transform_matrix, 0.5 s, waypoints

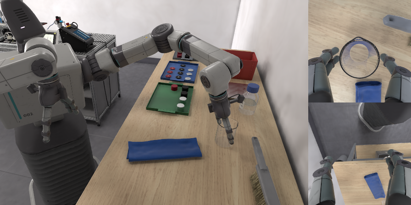R 420 29 152, 0 0 -100, -71 71 0, 126, tips 0 -76 146, 12 74 146, -12 74 147. L 654 559 65, 17 29 -94, 87 -50 0, 99, tips 0 59 146, 12 -57 147, -12 -56 147. Camera 1060 -4 602, -72 43 -55, 52 86 0
right matrix: -0.707 -0.707 -0.004 0.420 -0.707 0.707 -0.001 0.029 0.003 0.002 -1.000 0.152; gripper: 0.126; thumb: 0.000 -0.076 0.146; index: 0.012 0.074 0.146; middle: -0.012 0.074 0.147
left matrix: 0.469 0.867 0.168 0.654 0.816 -0.498 0.294 0.559 0.339 -0.001 -0.941 0.065; gripper: 0.099; thumb: 0.000 0.059 0.146; index: 0.012 -0.057 0.147; middle: -0.012 -0.056 0.147

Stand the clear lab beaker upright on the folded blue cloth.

right matrix: -0.707 -0.707 -0.004 0.420 -0.707 0.707 -0.001 0.029 0.004 0.002 -1.000 0.152; thumb: 0.000 -0.075 0.146
left matrix: 0.469 0.867 0.169 0.654 0.815 -0.499 0.294 0.559 0.339 0.000 -0.941 0.063; gripper: 0.090; thumb: 0.000 0.053 0.146; index: 0.012 -0.052 0.147; middle: -0.012 -0.050 0.147
